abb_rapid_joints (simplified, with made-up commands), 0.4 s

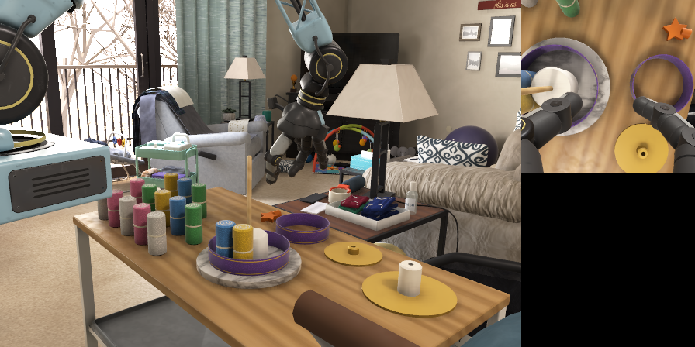R joints 12 37 -7 109 35 47 -45, 658 -84 204, 0 37 -93, 100 1 0, 57, tips 0 -42 176, 30 123 158, 0 39 178, -30 124 157. Torso joints 553. Camera -226 -736 473, 75 61 -24, 64 -77 1
MoveAbsJ [11.7,36.8,-7.1,109.3,35.2,46.9,-45.4], v10, fine, tool0;
g_MoveTo 57.2;
Set_thumb [0.0,-41.5,175.5];
Set_index [30.3,123.5,158.2];
Set_middle [0.0,39.0,177.9];
Set_ring [-30.3,124.5,156.9];
Set_torso [553.4];

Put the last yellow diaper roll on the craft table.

MoveAbsJ [17.0,34.0,-10.7,115.6,38.6,43.6,-47.3], v300, fine, tool0;
g_MoveTo 57.8;
Set_thumb [0.0,-42.2,175.5];
Set_index [30.3,124.9,157.5];
Set_middle [0.0,39.8,177.9];
Set_ring [-30.3,124.3,157.2];
